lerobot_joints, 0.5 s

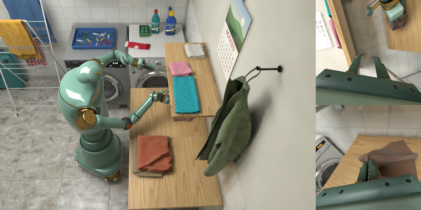R joints 55 -14 -37 67 23 -68 35, 669 109 959, 73 38 -57, 46 -89 0, 4. L joints 51 61 -27 143 55 -84 -37, 513 236 1170, 95 -21 -24, -13 44 -89, 40. Torso joints 307. Base. Camera 436 -1089 2450, 6 60 -80, 100 -6 3
{"right_j1.pos": 54.8, "right_j2.pos": -13.7, "right_j3.pos": -36.8, "right_j4.pos": 67.3, "right_j5.pos": 23.0, "right_j6.pos": -67.8, "right_j7.pos": 35.1, "right_grip.pos": 4, "left_j1.pos": 51.0, "left_j2.pos": 60.6, "left_j3.pos": -27.1, "left_j4.pos": 142.8, "left_j5.pos": 54.9, "left_j6.pos": -83.5, "left_j7.pos": -37.1, "left_grip.pos": 36, "t1.pos": 307.5, "forward.pos": 0.0, "left.pos": 0.0, "turn_left.pos": 0.0}

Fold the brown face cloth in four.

{"right_j1.pos": 54.5, "right_j2.pos": -12.2, "right_j3.pos": -41.1, "right_j4.pos": 69.2, "right_j5.pos": 24.5, "right_j6.pos": -68.6, "right_j7.pos": 38.7, "right_grip.pos": 0, "left_j1.pos": 50.5, "left_j2.pos": 62.1, "left_j3.pos": -26.5, "left_j4.pos": 143.4, "left_j5.pos": 55.1, "left_j6.pos": -82.9, "left_j7.pos": -37.9, "left_grip.pos": 36, "t1.pos": 307.6, "forward.pos": 0.0, "left.pos": 0.1, "turn_left.pos": 0.0}
